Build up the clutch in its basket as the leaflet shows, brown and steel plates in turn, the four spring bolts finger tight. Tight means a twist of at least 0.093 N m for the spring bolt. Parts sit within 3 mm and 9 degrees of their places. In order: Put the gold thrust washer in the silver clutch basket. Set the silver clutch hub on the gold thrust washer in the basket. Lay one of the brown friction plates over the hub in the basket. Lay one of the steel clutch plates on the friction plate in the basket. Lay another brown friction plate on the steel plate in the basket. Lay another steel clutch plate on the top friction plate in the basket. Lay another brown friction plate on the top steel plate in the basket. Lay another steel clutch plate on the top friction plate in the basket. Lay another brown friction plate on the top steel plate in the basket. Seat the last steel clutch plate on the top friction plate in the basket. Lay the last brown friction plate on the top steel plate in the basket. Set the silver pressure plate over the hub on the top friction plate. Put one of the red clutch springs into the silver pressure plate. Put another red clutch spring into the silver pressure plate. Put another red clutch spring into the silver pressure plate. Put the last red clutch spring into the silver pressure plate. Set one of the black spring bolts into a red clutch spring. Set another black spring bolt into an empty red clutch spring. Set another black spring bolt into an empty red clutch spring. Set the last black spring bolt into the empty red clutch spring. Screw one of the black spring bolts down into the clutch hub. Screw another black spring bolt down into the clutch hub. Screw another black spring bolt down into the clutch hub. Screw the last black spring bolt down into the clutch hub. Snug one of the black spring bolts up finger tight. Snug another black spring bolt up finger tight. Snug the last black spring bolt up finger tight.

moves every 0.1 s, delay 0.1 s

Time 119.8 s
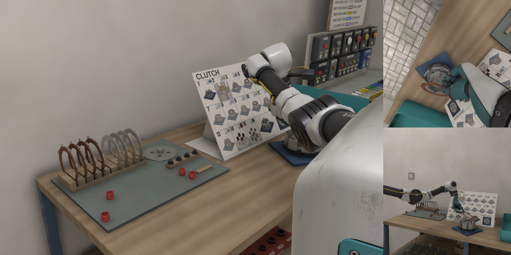C522 R588598501569552551458585469000t514541624i525552625m506554626r490543556l478542551e569569410

R503508497505501503500
R503517496510501506500t504523490i495487494m499489494
R503520495509501505500
R502516496505500503500
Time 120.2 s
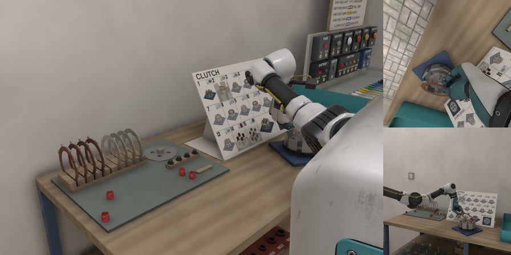C522 R589602500567551554454586476000t515541624i524552625m506554625r490543556l478542551e576574408

R500514497
R499513497
R499511498
R500509498
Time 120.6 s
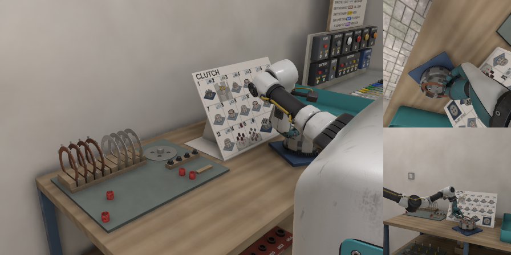C522 R589609500566550556453586478000t515541624i523553625m506554625r490543556l478542551e582578406

R501504497
R501500497
hold
Ri497488494
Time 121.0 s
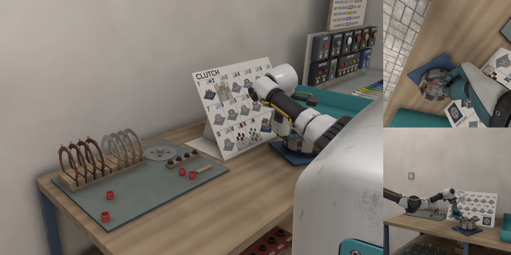C522 R589611500566550556453586478000t515541624i523553625m506554625r490543556l478542551e582579405

hold
Rt502512496i499493498m500494498
R500497498t501500500i501499500m500500501
R500496498t500498500i501502500m500502500
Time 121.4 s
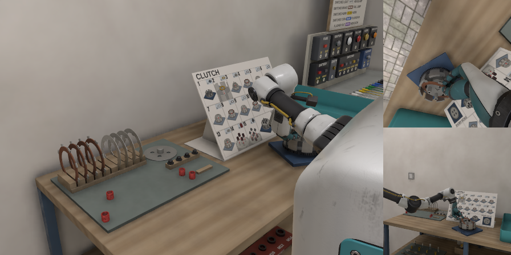C522 R589611500566551556453585478000t514541624i522553625m507554625r490543556l478542551e582579405

R500496498t500497499i500503499m500504499
R495497494t500498500m500503499
R486497486t500498500i500502500
R483491483
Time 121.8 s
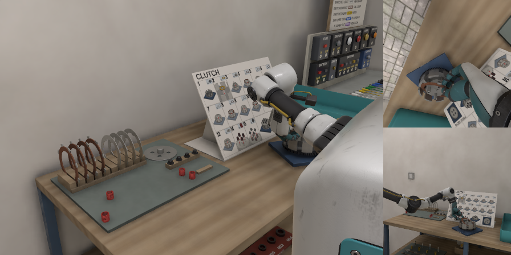C522 R588611499566551556453585478005t515537624i523556625m507558625r490543556l478542551e582579405

R487481486r500499501l500499501
R494479492t500499500r500500503l501498504
R498487496i501501500r500499504l500499503
R500495498r500499503l501498505
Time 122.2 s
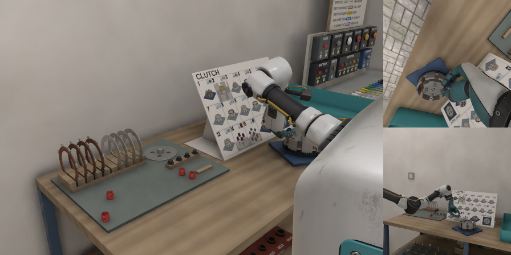C522 R583605495566550556453586479007t514536624i523557625m507558625r490543558l478541553e584580404

Rr500497504l500500503
Rr500498504l500500503
Rr500498503l500500502
Rr500500502
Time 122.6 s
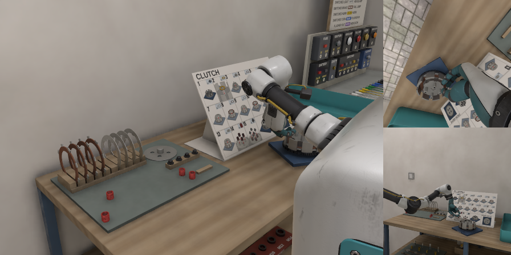C522 R583605495566551556453585478007t514536624i524558625m507558625r490540564l478540558e584580404

Rr500500502l501500501
Rl501500501
hold
Rr500501501l500499501
hold
R500498499
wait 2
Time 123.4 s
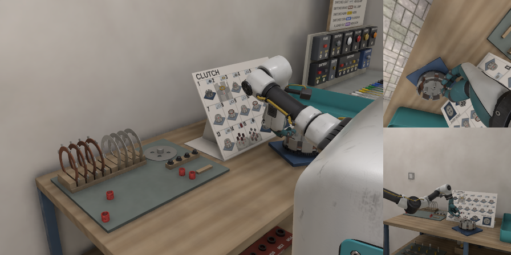C522 R583605495566551556453585478007t514536624i524558625m507558625r490540566l478539560e584580404

hold
R500496498
R500490498e498493500
R501483499e497485500
R501475499501500501500e496478499
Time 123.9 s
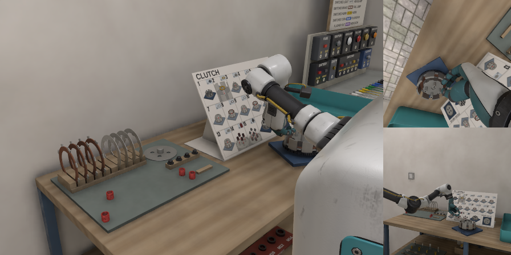C522 R583603495566551556453585478007t514536624i524558625m507558625r490540566l478539560e583579404

R500472498e495476500
R500472497e495476500
R500475498e494476499
R501478498e495476499
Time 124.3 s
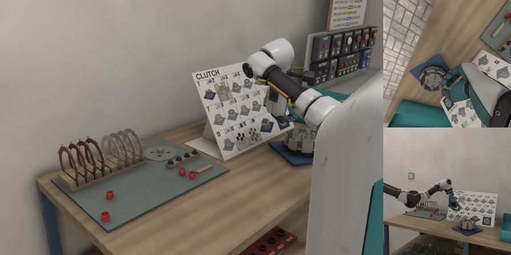C522 R583592495565551556452585479007t514536624i524558625m507558625r490540566l478539560e582570404

R500477498e495476499
R500477498e495476499
R500477498e495476499
R500476498e496476500
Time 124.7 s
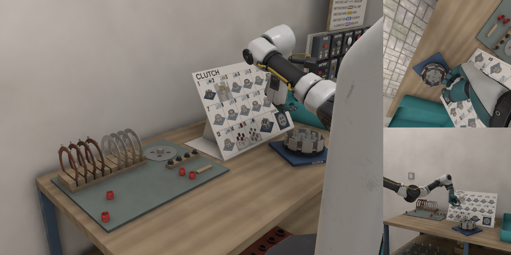C522 R583584495566551556452585479007t514536624i524558625m507558625r490540566l478539560e580561404

R500477498e496477500
R500478498e496478500
R500480498e497478500
R500479498500500499500e497477500
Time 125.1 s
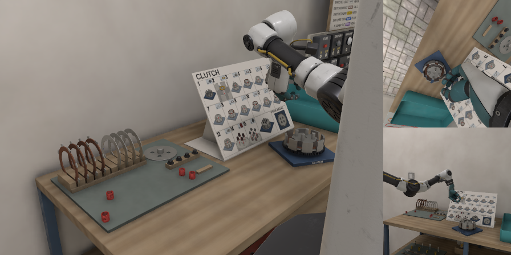C522 R583575495566551556452585479007t514536624i524558625m507558625r490540566l478539560e579552403

R501481498e497477499
R500485498e498481499
hold
hold
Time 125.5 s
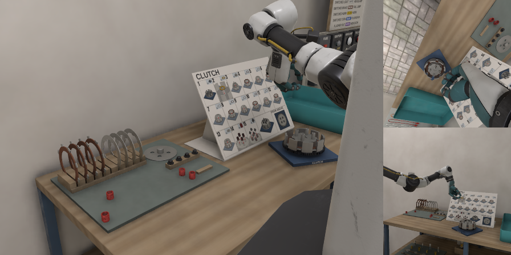C522 R583569495566550556453586479007t514536624i524558625m507558625r490540566l478539560e579543403

hold
hold
hold
hold
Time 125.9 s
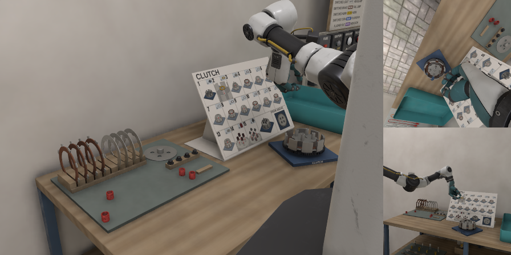C522 R583569495566550556453586479007t514536624i524558625m507558625r490540566l478539560e579543403

B500498502
B500491506
B501481512
B501472518
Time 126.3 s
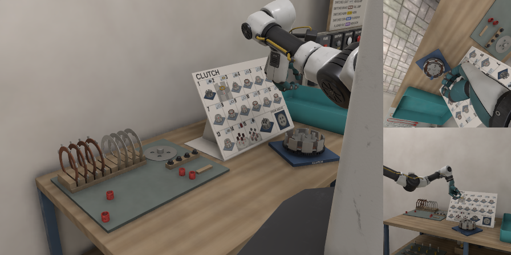C522 R581568496565550557453586479007t514536624i524558625m507558625r490540566l478539560e579543404

B502464524
B502458528
B502456529
B502455529
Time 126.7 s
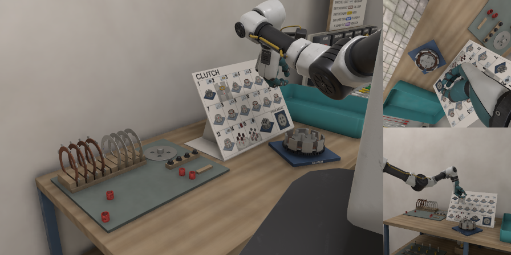C522 R576569512561551561454585475007t514536624i524558625m507558625r490540566l478539560e579542417

B502458528
B502462526
B502470521
B501478514
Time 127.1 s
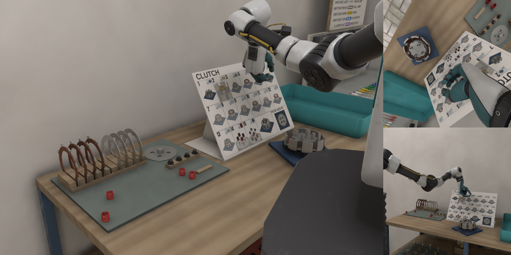C522 R568569528556550566457585471007t514536624i524558625m507558625r490540566l478539560e579543434

B500488507
hold
hold
hold
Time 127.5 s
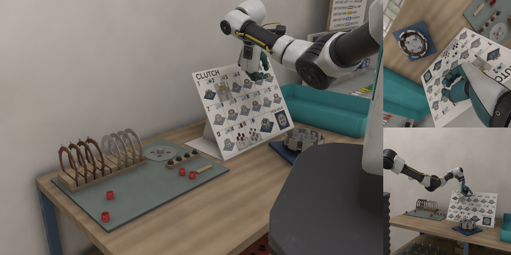C522 R566569531555550567457586471007t514536624i524558625m507558625r490540566l478539560e579543440

hold
hold
R490502492498499502500t501498500i500502500m500502500
R476503480496498504500
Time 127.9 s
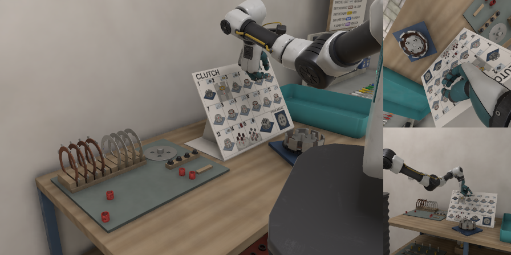C522 R566569531555550566457585471008t515536624i524558625m507558625r490540566l478539560e578543440

R460505467494496506500
R451506460493495507500t500499500
R446508456493494509500
R446510455493494510500
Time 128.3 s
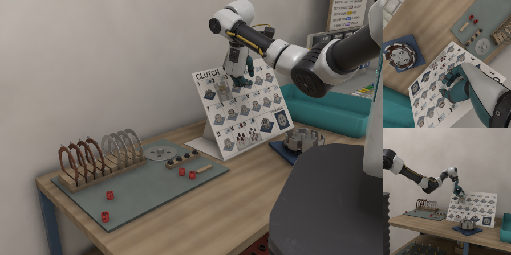C522 R549572518546560565452579461011t515534624i524560625m507560625r490540566l478539560e576547437

R446512456494493512500
R446513458495492513500
R445514460497492516500
R444516461498492518500
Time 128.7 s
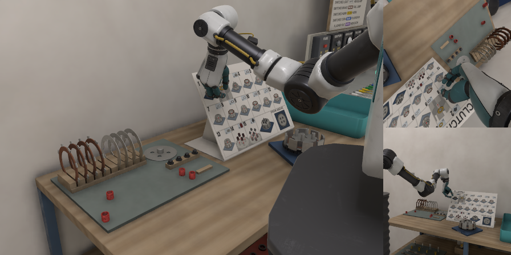C522 R525578501528571564444567450011t515534624i524560625m507560625r490540566l478539560e571555431

R444517463498492520500
R443519462498491522500
R444519464499491524500
R445521464499492525500
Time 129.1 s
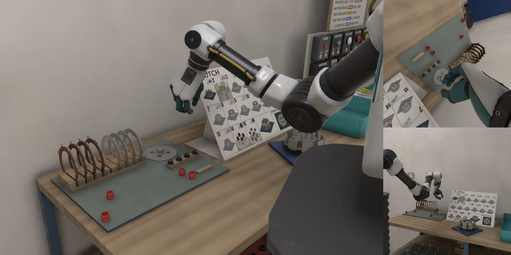C522 R504585489504577564435551443011t515534624i524560625m507560625r490540566l478539560e568563423

R445522464499492527500
R445522465499492528500
R445523464500494528500
R447523465500496527500
